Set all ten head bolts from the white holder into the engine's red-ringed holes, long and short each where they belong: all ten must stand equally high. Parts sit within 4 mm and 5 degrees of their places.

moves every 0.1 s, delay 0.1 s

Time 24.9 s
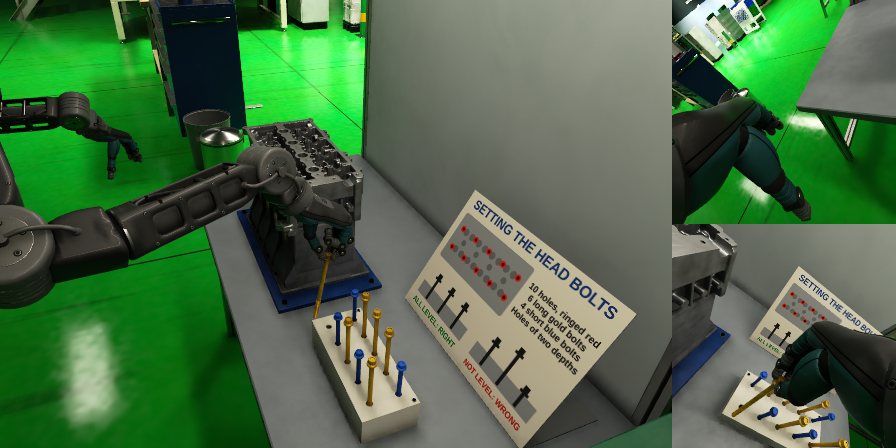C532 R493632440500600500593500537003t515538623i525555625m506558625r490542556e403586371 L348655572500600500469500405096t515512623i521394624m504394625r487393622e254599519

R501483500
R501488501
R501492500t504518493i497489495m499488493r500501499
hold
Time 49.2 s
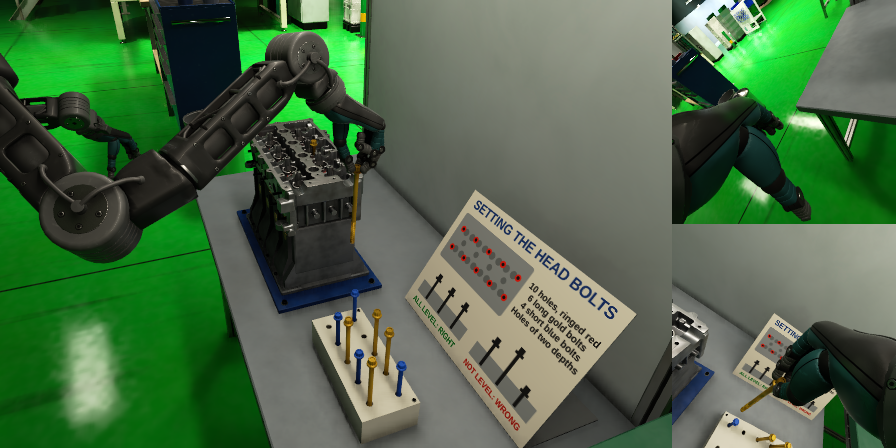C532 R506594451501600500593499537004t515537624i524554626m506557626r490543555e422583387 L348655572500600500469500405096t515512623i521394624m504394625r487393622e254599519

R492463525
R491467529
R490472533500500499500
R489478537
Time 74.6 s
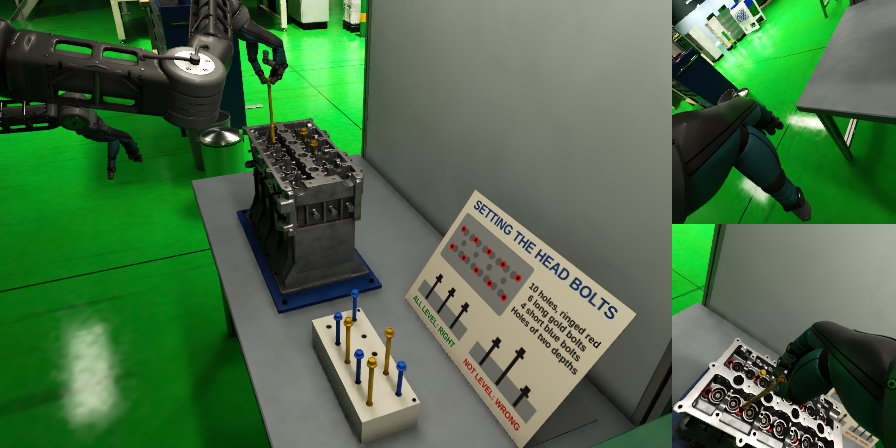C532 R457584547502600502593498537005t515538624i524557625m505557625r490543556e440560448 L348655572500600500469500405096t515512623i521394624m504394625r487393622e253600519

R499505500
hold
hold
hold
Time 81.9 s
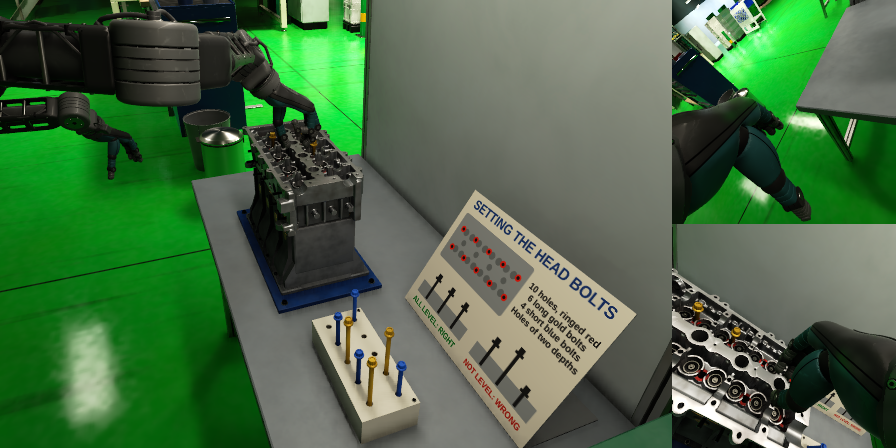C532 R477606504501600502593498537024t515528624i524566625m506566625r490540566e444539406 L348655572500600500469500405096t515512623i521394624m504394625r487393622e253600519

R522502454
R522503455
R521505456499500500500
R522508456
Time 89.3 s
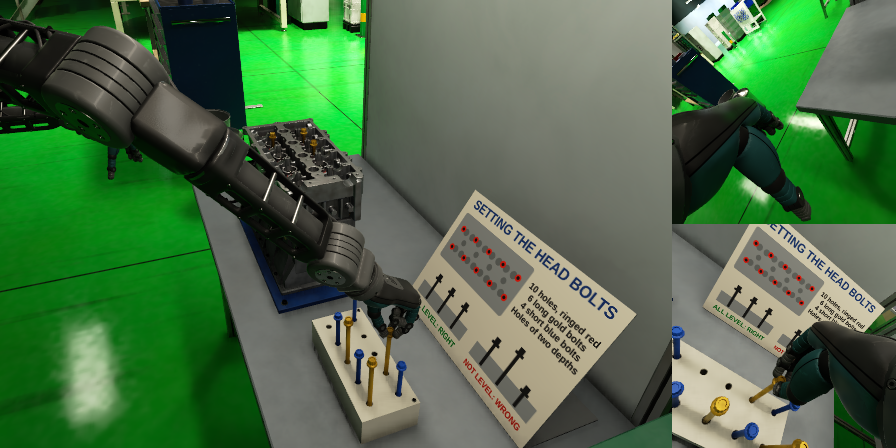C532 R521652410500600500593500537004t515537624i524557625m506556625r490543556e436541387 L348654572500600500469500405096t515512623i521394624m504394625r487393622e253600519

hold
hold
hold
hold
hold
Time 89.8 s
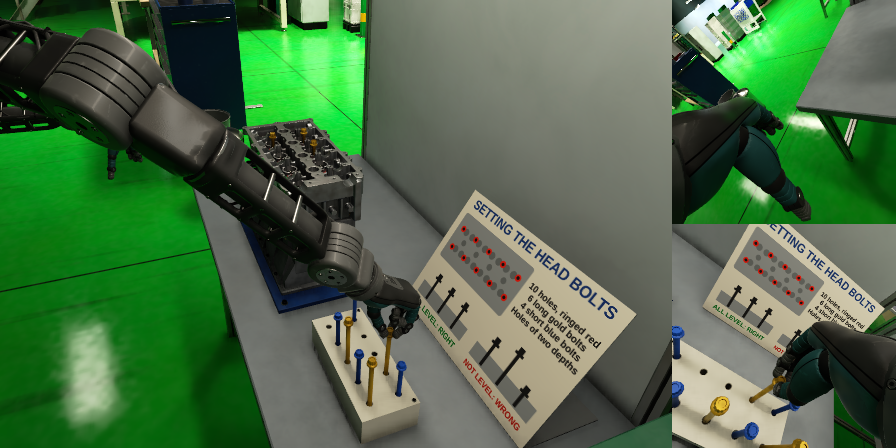C532 R521652410500600500593500537004t515537624i524557625m506556625r490543556e436542386 L348655572500600500469500405096t515512623i521394624m504394625r487393622e253599519

hold
Re503497504
hold
hold
Re503497504
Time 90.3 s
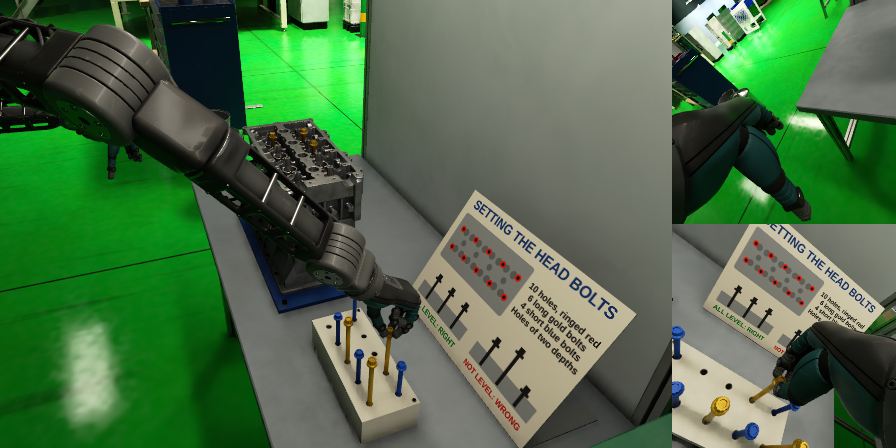C532 R521652410500600500593500537004t515537624i524557625m506556625r490543556e436541387 L348654572500600500469500405096t515512623i521394624m504394625r487393622e254599519

hold
hold
Re502498505 Le500501500
hold
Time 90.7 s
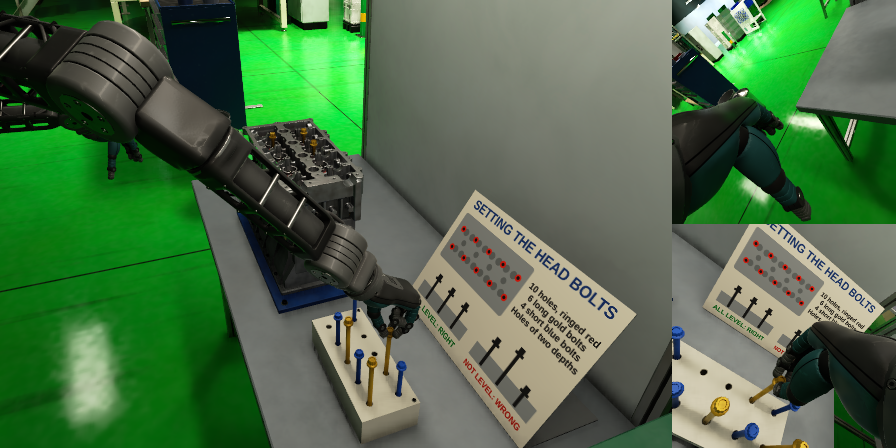C532 R521652410500600500593500537004t515537624i524557625m506556625r490543556e437540388 L348654572500600500469500405096t515512623i521394624m504394625r487393622e254599519

hold
Re502498505 Le500501500
hold
hold
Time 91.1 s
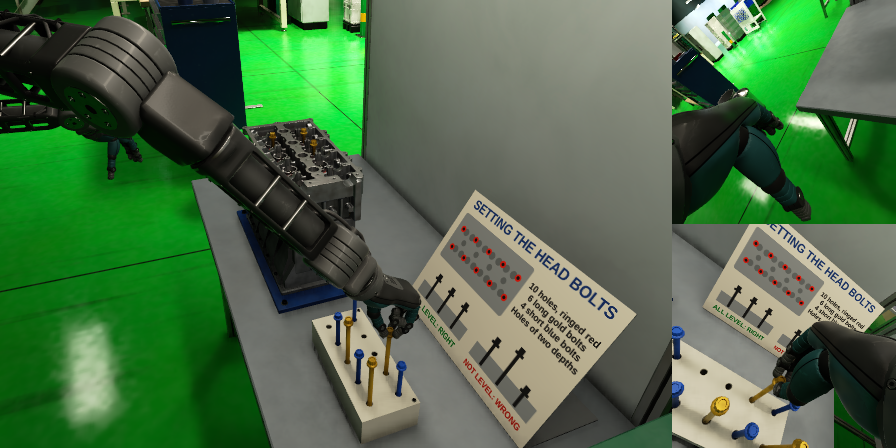C532 R521652410500600500593500537004t515537624i524557625m506556625r490543556e438539390 L348655572500600500469500405096t515512623i521394624m504394625r487393622e254599519

Re502498505 Le500500501
Ri498493498
Re503497507 Le501500501
hold
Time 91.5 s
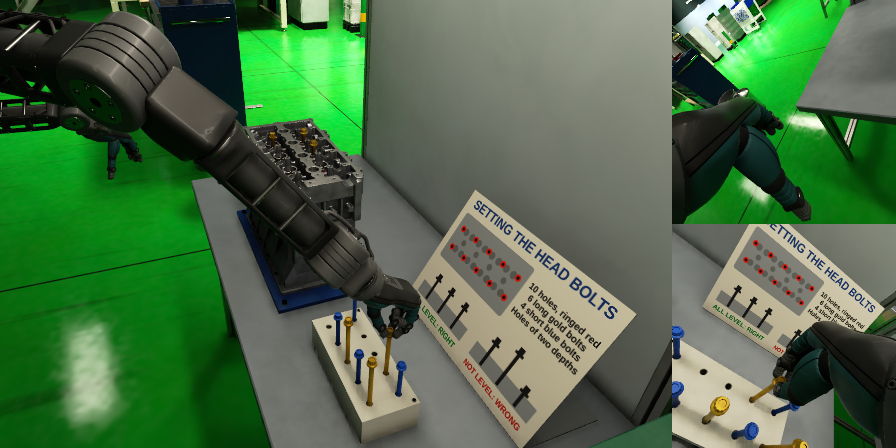C532 R521652410500600500593500537004t515537624i524557625m506556625r490543556e439539392 L348655572500600500469500405096t515512623i521394624m504394625r487393622e253599519

hold
Re503498506 Le500500500
hold
Re503497507 Le500500500
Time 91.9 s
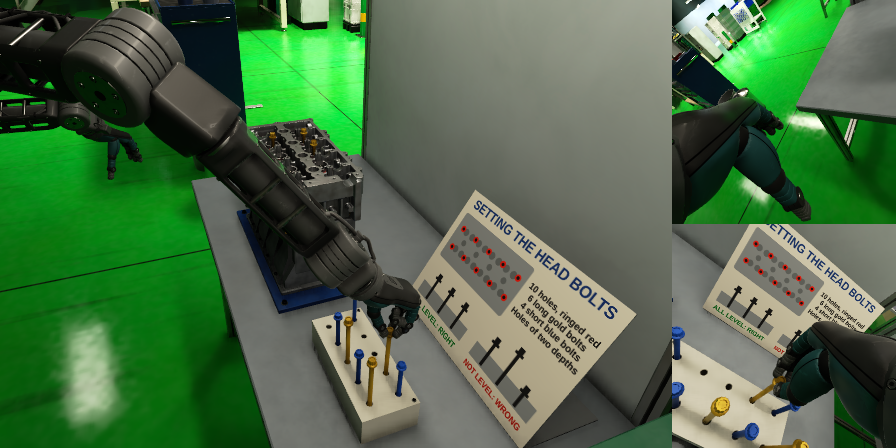C532 R521652411500600500593500537004t515537624i524557625m506556625r490543556e439538394 L348655572500600500469500405096t515512623i521394624m504394625r487393622e254599519

hold
Re502498507
hold
Re503498507 Le500500500
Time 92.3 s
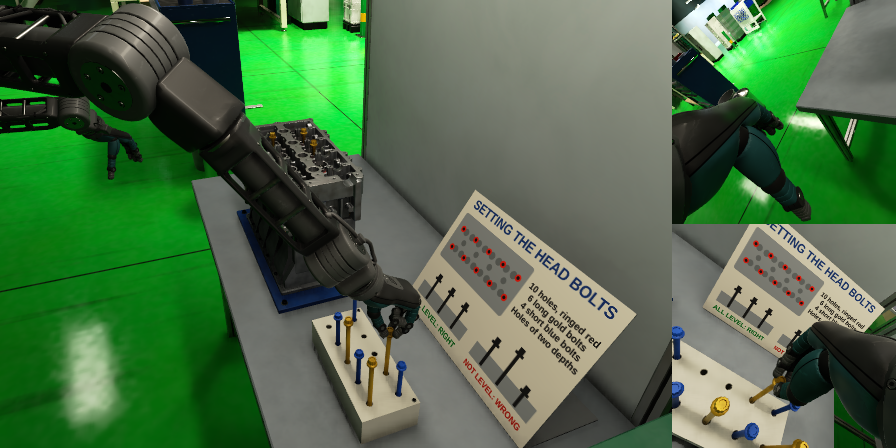C532 R521652410500600500593500537004t514537624i524557625m506556625r490543556e440537396 L348654572500600500469500405096t515512623i521394624m504394625r487393622e254599519

hold
Re502499506
hold
Re502498507
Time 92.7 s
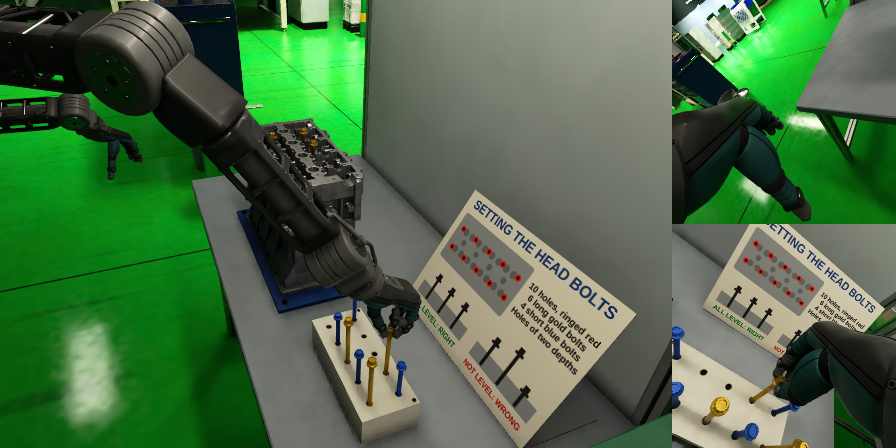C532 R521652410500600500593500537004t514537624i524557625m506556625r490543556e441536398 L348655572500600500469500405096t515512623i521394624m504394625r487393622e253599519

hold
Re502499508 Le500499499
R500499501
R499495499
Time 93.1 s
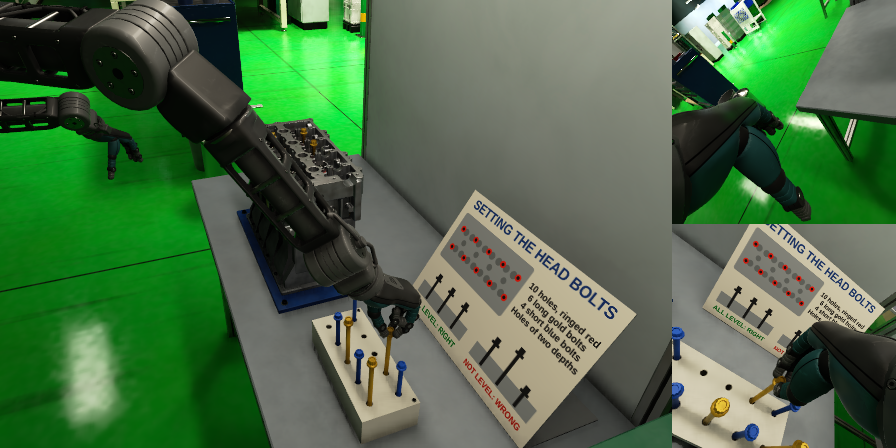C532 R521652410500600500593500537004t514537624i524557625m506556625r490543556e442536400 L348655572500600500469500405096t515512623i521394624m504394625r487393622e254599519

R500489501
R500481499
R500474499
R500466500
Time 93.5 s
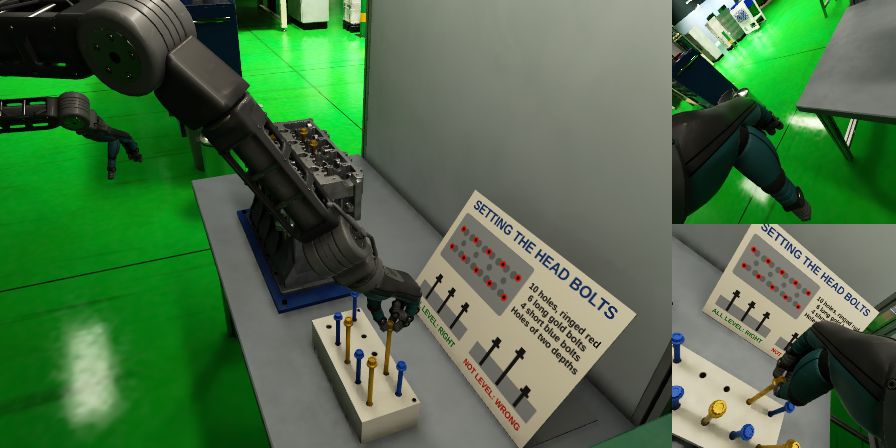C532 R521647410500600500593500537004t514537624i524557625m506556625r490543556e442532401 L348655572500600500469500405096t515512623i521394624m504394625r487393622e254599519

R499461503e495465507
R498458507e494462511
R495460513
R491466524t502512496i498493497
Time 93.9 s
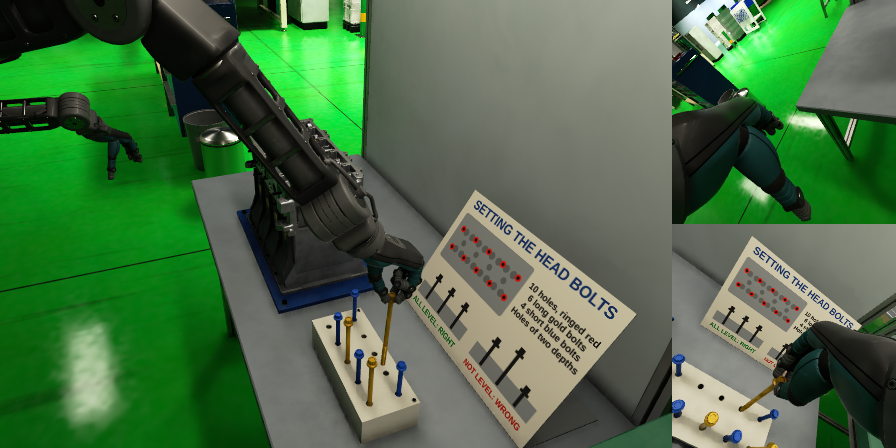C532 R520631412501600500593499537004t514538624i524557625m506556626r490543556e440518403 L348655572500600500469500405096t515512623i521394624m504394625r487393622e253599519

R487474532
R485478537
R485479537
R485479538501500500500
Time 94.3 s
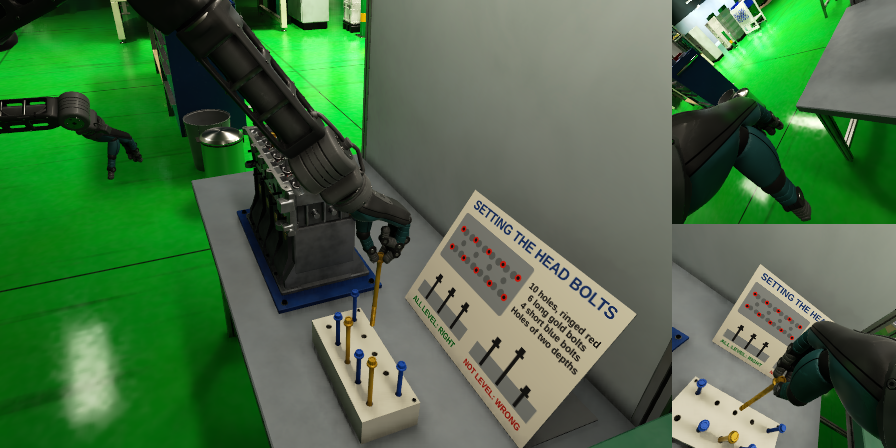C532 R515621425501600500593500537004t515537624i523557625m506556626r490543556e436506404 L348655572500600500469500405096t515512623i521394624m504394625r487393622e254599519

R485477537
R484474535
R484471533500500499500
R484467531
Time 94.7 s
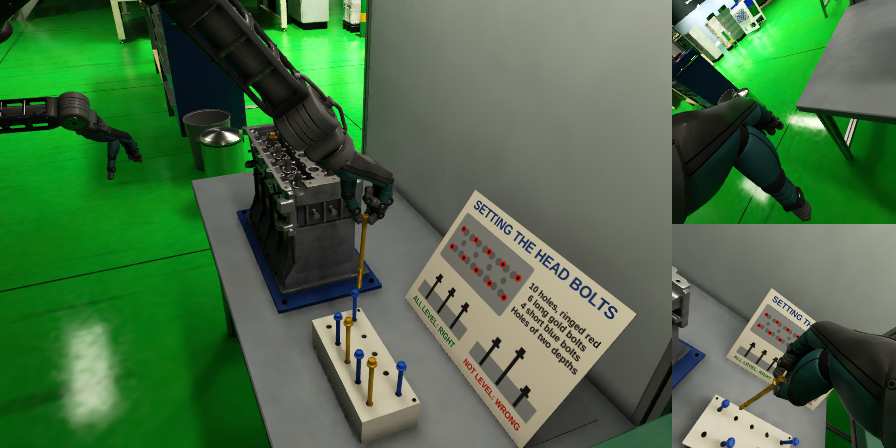C532 R509611440501600500593499537004t515537624i523557625m506556626r490543556e431499403 L348655572500600500469500405096t515512623i521394624m504394625r487393622e254599519

R485464527e483473511
R487461524e482475506
R487460522501500500500e482484488
R487459521e483488483
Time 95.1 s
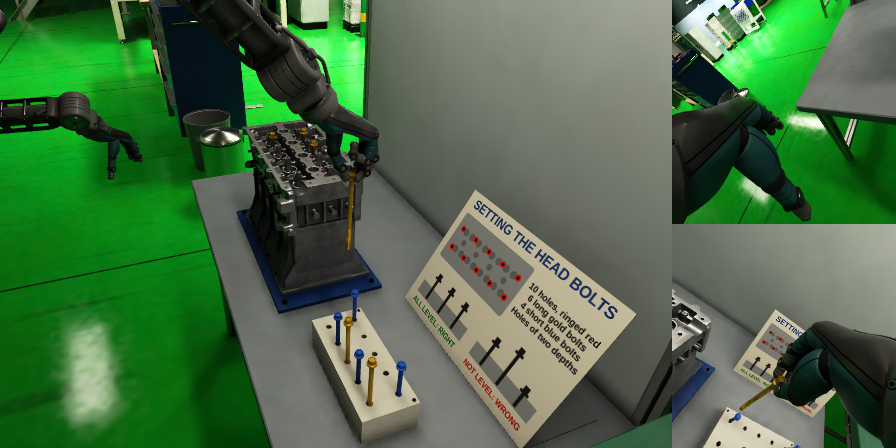C532 R503595451502600500593498537004t515537624i523557625m506556626r490543556e425489404 L348654572500600500469500405096t515512623i521394624m504394625r487393622e253599519

R487461521e485495480
R486464524e490504476
R485468527t501512496m500491495e496509477
R483474531e502511484
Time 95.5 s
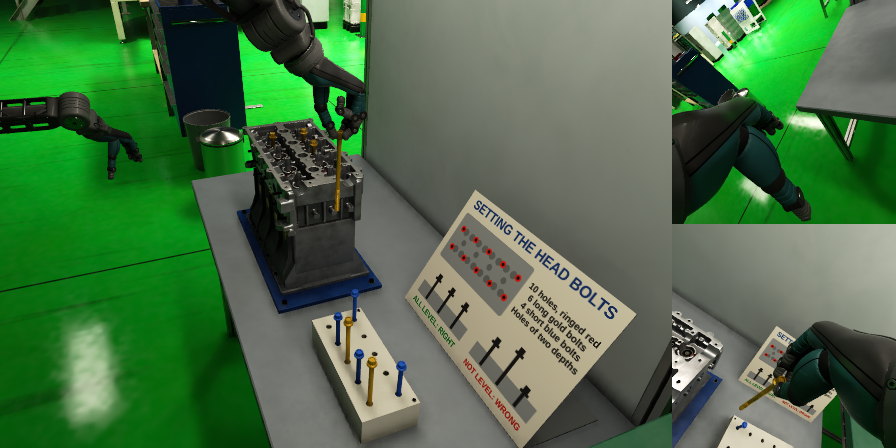C532 R498580460502600501593498537004t515537624i523557625m506556626r490543556e418487395 L348655572500600500469500405096t515512623i521394624m504394625r487393622e253599519

R482480536e505506498
R481487540
R481492541
R481497540
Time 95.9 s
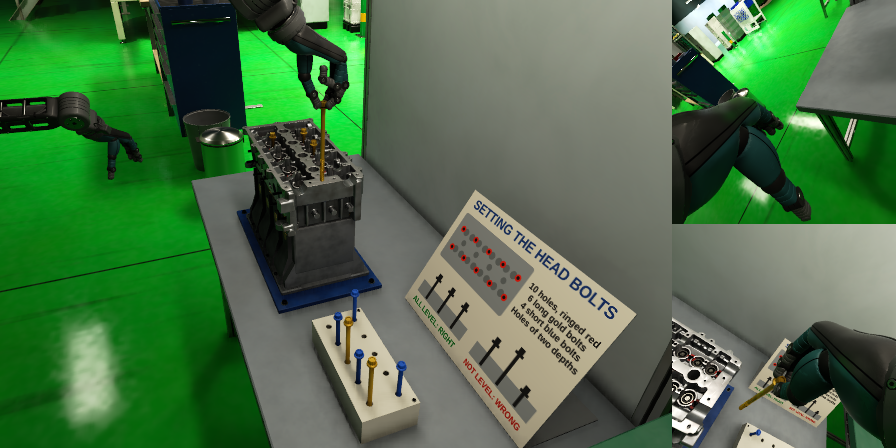C532 R490573475502600501593498537004t514537624i523557625m506556626r490543556e420489394 L348655572500600500469500405096t515512623i521394624m504394625r487393622e253599519

R481500540
R481500541500499499500
R480500543e511502526
R480499542e510501528
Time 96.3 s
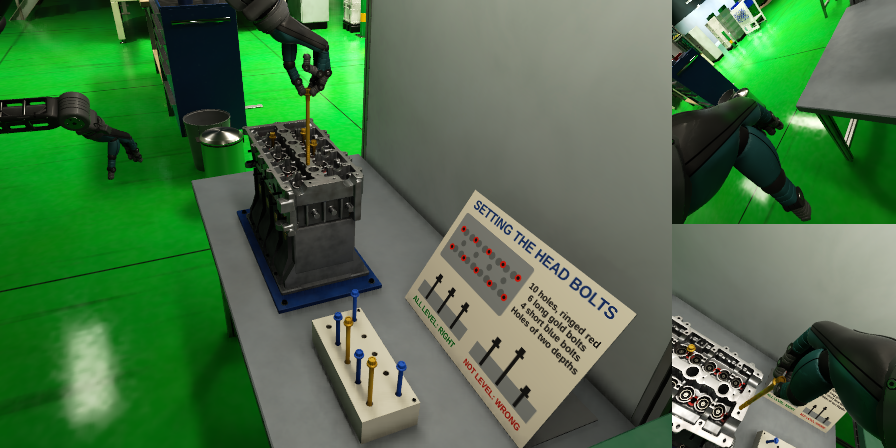C532 R482572491503600501593497537004t514537624i523557625m506556626r490543556e425490402 L348655572500600500469500405096t515512623i521394624m504394625r487393622e254599519

R480500541e509501529
R480500541e508501531
R479501542e506500534
R479501542501500500500e503498537
